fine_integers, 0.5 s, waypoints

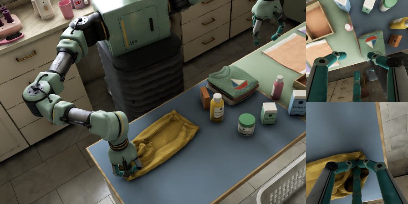R 551 -283 834, 0 1 -100, -65 -76 -1, 3, tips 0 -10 143, 8 4 143, -8 4 143. L 439 342 1069, 0 0 -100, 34 -94 0, 60, tips 0 38 147, 33 -19 147, -33 -19 147. Base. Camera 1143 -354 1704, -68 23 -70, 43 89 -12
55075,-28265,83405,-29389,10936,3,263,0,-994,14296,760,432,14263,-815,442,14278,43879,34189,106860,30920,5459,-7,5971,0,3771,14671,3294,-1883,14671,-3273,-1913,14707,0,0,0

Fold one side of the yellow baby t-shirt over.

55034,-28267,83987,-29552,10997,-184,791,0,606,13396,-1271,-764,12745,1319,-763,12740,43876,34181,106871,30924,5460,-1,6000,0,3780,14668,3299,-1938,14663,-3279,-1924,14700,1,0,-2
